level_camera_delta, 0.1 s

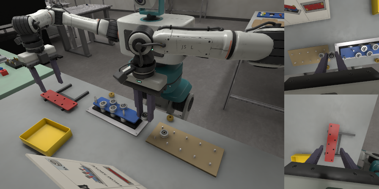R -429 392 627, 0 100 0, 55 0 83, 72. L -8 394 410, 0 100 1, -83 -1 55, 31. Base. Camera 492, -3 60 80, 100 5 0

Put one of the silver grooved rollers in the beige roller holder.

R500500500500500500500 L544500468500500499469 B500500500
